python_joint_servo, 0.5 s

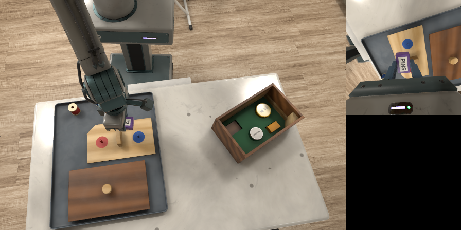R joints 10 32 24 111 -19 41 -63, 527 77 98, 0 0 -100, 100 -2 0, 35. Torso joints 555. Camera 781 224 772, -38 0 -92, -2 100 1
arm.servo_j([0.170, 0.554, 0.423, 1.935, -0.339, 0.721, -1.099])
arm.gripper.move(0.035)
torso.move(0.555)

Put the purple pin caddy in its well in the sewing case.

arm.servo_j([-0.046, 0.611, 0.501, 1.801, -0.382, 0.826, -1.075])
arm.gripper.move(0.000)
